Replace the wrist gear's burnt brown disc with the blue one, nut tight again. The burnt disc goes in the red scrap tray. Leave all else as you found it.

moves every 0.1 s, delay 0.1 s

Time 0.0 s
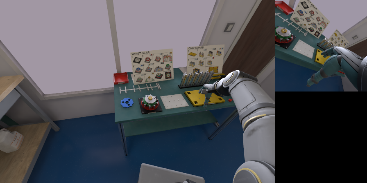C543 R581602346500600499521501598081t513490603i518589604m503589605e543550251

hold
B500502499
B500507496
R500500501 B500514492
B500521487
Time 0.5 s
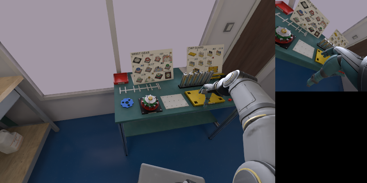C543 R581602346500600499521501598081t513490603i518589604m503589605e543550251

B500528483
B500535480
B500541476
B500547472
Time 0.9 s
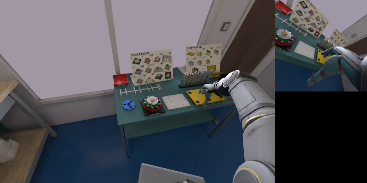C543 R581602346500600499521501598081t513490603i518589604m503589605e545550250

B501553469
B501558466
R499500501 B501562464
B501565461
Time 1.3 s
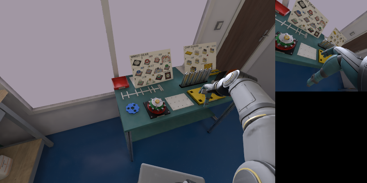C543 R581602346500600499521501598081t513490603i518589604m503589605e546550250

B502568459
B502571458
B501573458
B501574457
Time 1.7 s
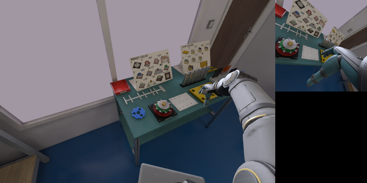C543 R581602346500600499521501598081t513490603i518589604m503589605e547550250

B502574456
B502573456
B502572457
B502570459
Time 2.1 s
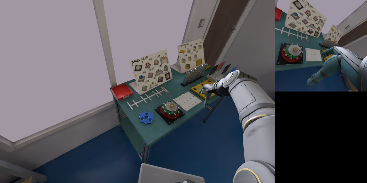C543 R581602346500600499521501598081t513490603i518589604m503589605e543550251

B501568460
B501564462
B501561464
B501556467
